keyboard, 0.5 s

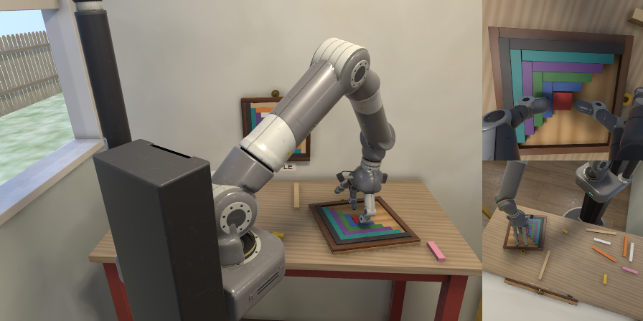R 350 671 1040, -14 99 4, -8 -5 100, 41, tips 0 -34 158, 30 125 157, 0 31 160, -30 124 157. Base. Camera 1573, -3 40 92, 100 6 0

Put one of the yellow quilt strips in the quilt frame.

> a98 r7 s16 i1 e8 x1
